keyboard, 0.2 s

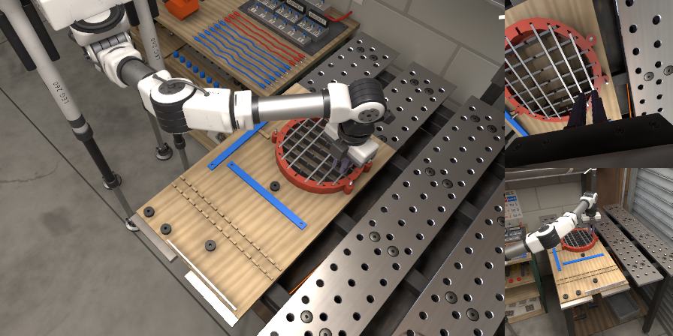R 215 763 473, 0 100 -1, 65 -1 -76, 11. Base. Camera 859, 1 85 52, 100 -1 0

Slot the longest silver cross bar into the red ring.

> a35 r3 s28 e9
